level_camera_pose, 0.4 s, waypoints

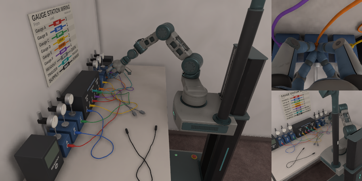R -210 645 1288, -73 68 5, -53 -52 -67, 8, tips 0 -18 155, 15 0 155, 0 9 152, -10 0 152. Base. Camera 1566, 0 52 85, 100 0 0
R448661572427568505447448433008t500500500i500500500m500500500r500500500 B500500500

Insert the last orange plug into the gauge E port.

R448661572427568504447448433029t500492502i511500503m500516505r484500505
